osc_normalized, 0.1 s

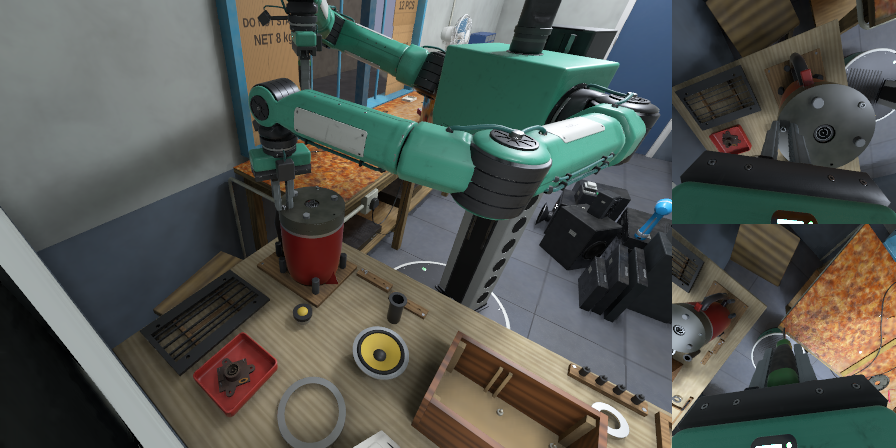R 499 -296 402, 0 0 -100, -26 -97 0, 29. L 670 -16 235, 0 0 -100, -100 9 0, 14. Base. Camera 837 516 602, -39 -69 -61, -88 46 4

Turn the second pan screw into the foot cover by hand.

[0.000, 0.000, 0.000, 0.000, 0.000, 0.000, 1.00, -0.002, -0.002, 0.001, 0.001, 0.003, 0.000, 1.00, 0.000, 0.000, 0.000]
